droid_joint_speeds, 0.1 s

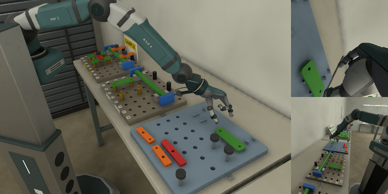R joints 82 71 66 -9 -54, 143 -760 964, -43 -47 -77, 74 -67 0, 38, tips 15 10 124, 15 83 125, 6 43 74. Torso joints 814. Base. Camera -611 -736 1529, 78 30 -54, 32 -94 -6

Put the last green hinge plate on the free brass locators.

[0.10, 0.37, -0.58, 0.16, -0.07, 0.60, 0.000, 0.000, 0.000, 0.000, 0.000, 0.000, 0.000, 0.000, 0.000, 0.000, 0.000, 0.000, 0.00]
